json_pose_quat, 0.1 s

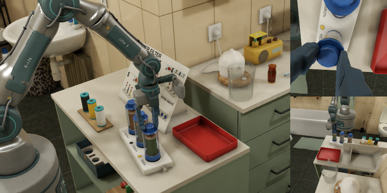R 525 136 964, 0 0 -100, 99 17 0, 37. Base. Camera 394 -1164 1838, 7 86 -50, 99 -14 -10
{"arm": {"position": [0.525, 0.136, 0.964], "rotation": [0.001, 0.645, 0.764, 0.001], "gripper": 0.037}, "base": [0.000, 0.000, 0.000]}

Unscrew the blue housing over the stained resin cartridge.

{"arm": {"position": [0.523, 0.139, 0.964], "rotation": [0.001, 0.547, 0.837, 0.000], "gripper": 0.000}}
